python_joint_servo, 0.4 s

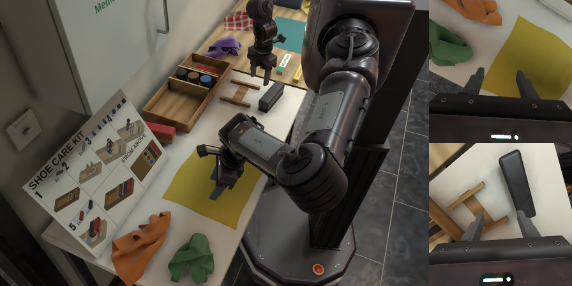R joints 70 80 -114 132 -56 -31 88, 239 -282 872, 0 0 -100, -71 70 0, 61. L joints 76 75 -115 130 -45 -43 -45, 353 264 894, 34 4 -94, 10 -99 0, 59. Torso joints 822. Base. Camera 280 893 1781, 8 -67 -74, -99 -12 0
right.servo_j([1.224, 1.401, -1.995, 2.307, -0.984, -0.539, 1.531])
right.gripper.move(0.061)
left.servo_j([1.319, 1.302, -2.010, 2.266, -0.779, -0.746, -0.777])
left.gripper.move(0.059)
torso.move(0.822)
base.move(0.000, 0.000, 0.000)

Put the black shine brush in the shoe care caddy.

right.servo_j([1.153, 1.464, -2.046, 2.372, -0.888, -0.633, 1.247])
right.gripper.move(0.067)
